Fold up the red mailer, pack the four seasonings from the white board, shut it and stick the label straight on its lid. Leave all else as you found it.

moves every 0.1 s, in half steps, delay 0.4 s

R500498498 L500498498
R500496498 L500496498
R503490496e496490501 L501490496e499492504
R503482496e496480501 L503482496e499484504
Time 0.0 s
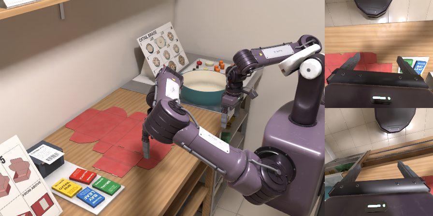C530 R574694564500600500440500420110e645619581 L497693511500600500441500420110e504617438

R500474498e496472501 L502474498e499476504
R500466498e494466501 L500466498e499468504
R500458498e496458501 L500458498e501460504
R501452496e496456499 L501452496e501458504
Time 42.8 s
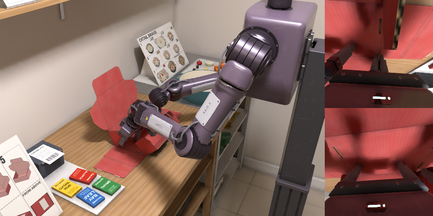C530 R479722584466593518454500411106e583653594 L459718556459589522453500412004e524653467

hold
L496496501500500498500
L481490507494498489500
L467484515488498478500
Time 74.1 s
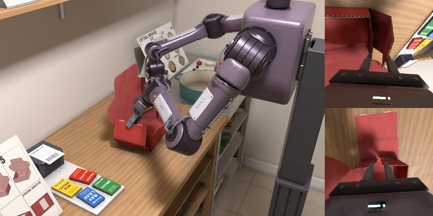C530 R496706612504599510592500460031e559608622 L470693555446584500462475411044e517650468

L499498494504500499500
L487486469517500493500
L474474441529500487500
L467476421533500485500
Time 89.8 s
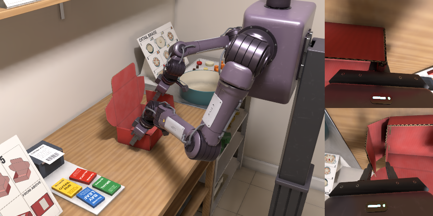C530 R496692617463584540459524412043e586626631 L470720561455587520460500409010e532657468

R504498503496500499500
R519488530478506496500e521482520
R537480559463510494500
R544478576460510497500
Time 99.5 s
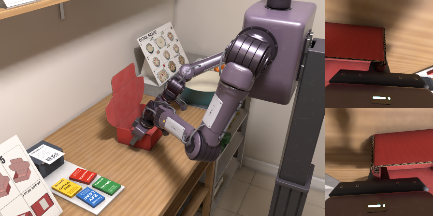C530 R493719613455587519461500408011e595636627 L471720561455587520460500408010e532657468

hold
R500506500
R498514502
R498522502
R495528503
R495532503
R495532505502500502504
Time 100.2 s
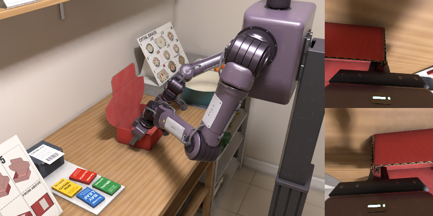C530 R493719614455587519460500408009e595636627 L471720561455587520460500408010e532657468

R497532506
R497530506
R497522504e496498499
R499514504
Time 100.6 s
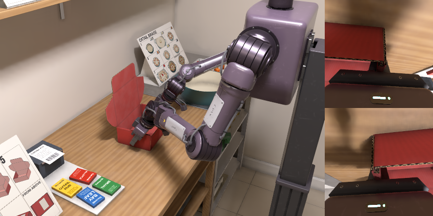C530 R493720614455587520460500408010e595636626 L471720561455587519460500408010e532657469

R500512502
hold
hold
R500504502
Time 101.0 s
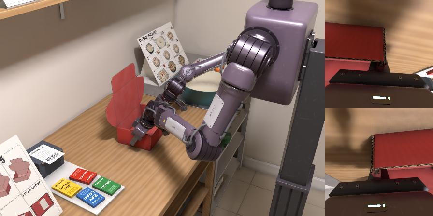C530 R493720614454587520460500408010e595636627 L471720561455587519460500408010e532657469

R502498500502500500514
R502498500502502500513
hold
hold
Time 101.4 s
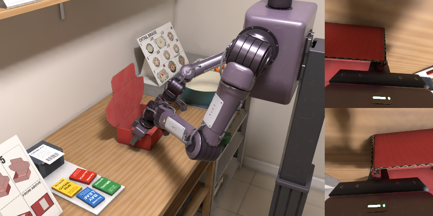C530 R493720614454587519460500408010e595636627 L471720561455587520460500408010e532657469

R503494496
R514458490
R525418486500498502478
R528404493e528476525
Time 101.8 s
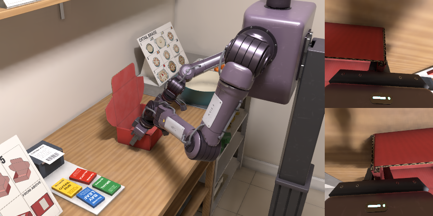C530 R493719614455587520459500409023e595636627 L470720561455587520460500408010e532657468

R524408502501496504500e526472527
R508420522501484518500
R496438548503470533500
R494446574505464539500
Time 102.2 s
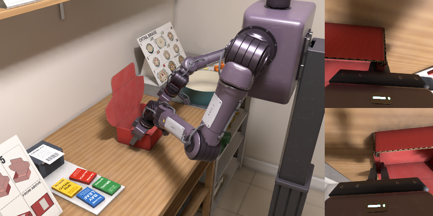C530 R497708613454587520460500408011e599634629 L471720562455587521459501409011e532657468

R495446592509464542500
R496444607511466544500
R490452585507462542500
R500518465498514486500 L506500503500500500500
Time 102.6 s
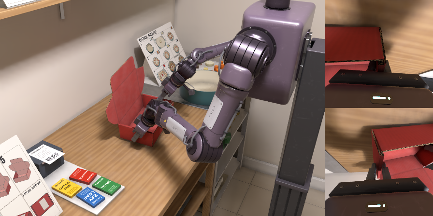C530 R496696615439578512476496403017e608627636 L473717565456585528456507410014e534658468

hold
L500500498502500500500
hold
hold
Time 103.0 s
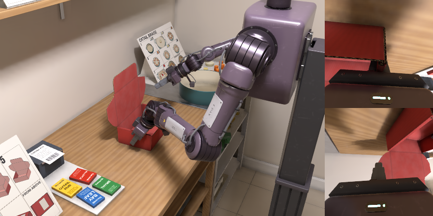C530 R495690629423564504492496400000e619620639 L472720561455587519460500408010e532657468

R503484533503484517500 L502502500502500502500
R497468564505468533500 L500504500501500504500
R483468574506468536500 L498506500
R464474567505474531500
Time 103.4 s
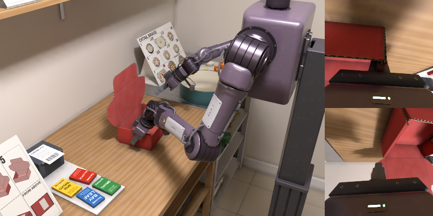C530 R495692624428568508486497401000e617621639 L471720561455587520460500408010e532658468

R434490554503484519500
R415502536
R432502497e436518493
R466498460
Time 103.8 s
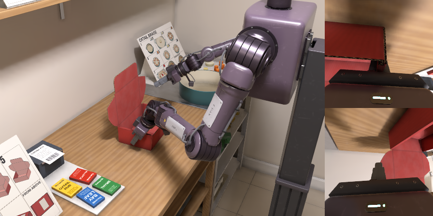C530 R492686638414551494506499400000e621618640 L471720561455587520460500408010e532657468

R497498447
R515498446
R520496443
R520500428
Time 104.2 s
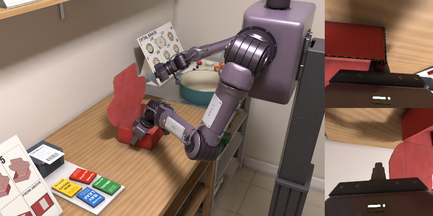C530 R477686640412546490511500401000e608623638 L471720562455587520460500408010e532658468

R516500416
R511500413
R502498417
R493498424
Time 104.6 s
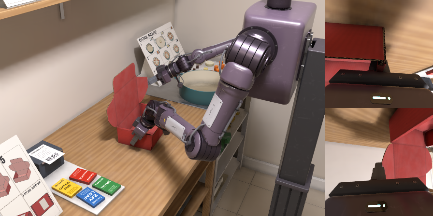C530 R481685629412546491510500401000e613623638 L471720561455587518462500408010e532658469

R476498435
R465500445e458520487
R457502466
R456502486
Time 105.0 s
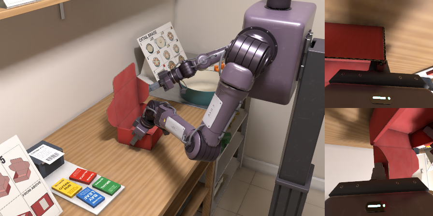C530 R483685614412547491510500401000e614626637 L471720561455587520461500408010e532658469

R461502502
R466502506
R472500509
R478498508
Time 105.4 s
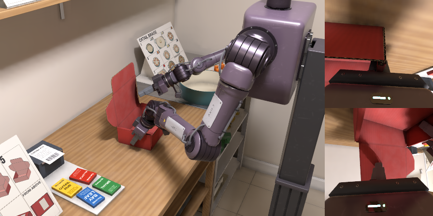C530 R475685605412547491510500401000e607630634 L471720561455587520461500408010e532657469

R487498504
R500496500 L502506500501502504513
R534494490
R570492483
